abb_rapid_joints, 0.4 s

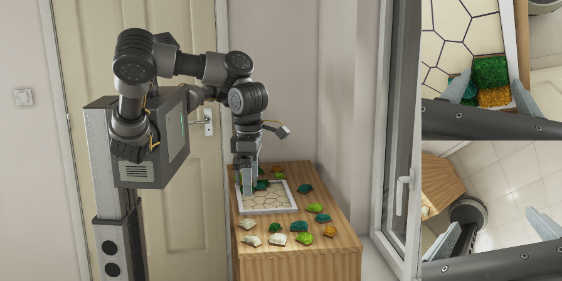R joints -18 144 16 105 -62 45 134, 449 -446 433, 0 0 -100, 0 -100 0, 110. L joints 88 77 -122 124 -60 -19 -149, 306 463 45, 0 0 -100, -98 20 0, 69. Torso joints 761. Base. Camera 600 -1557 895, -21 93 -30, 98 20 -5
T_ROB_R: MoveAbsJ [-18.1,143.6,16.5,104.9,-62.3,44.8,133.6], vmax, fine, tool0;
T_ROB_R: g_MoveTo 110.0;
T_ROB_L: MoveAbsJ [87.7,77.3,-122.4,124.3,-60.5,-19.0,-149.3], vmax, fine, tool0;
T_ROB_L: g_MoveTo 69.4;
Set_torso [760.6];
Set_base [0.0,0.0,0.0];

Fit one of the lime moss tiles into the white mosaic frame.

T_ROB_R: MoveAbsJ [-18.3,143.7,16.4,104.6,-62.2,44.9,133.4], vmax, fine, tool0;
T_ROB_L: MoveAbsJ [93.7,72.8,-122.8,128.1,-65.5,-16.6,-131.6], vmax, fine, tool0;
Set_base [0.1,0.0,0.0];
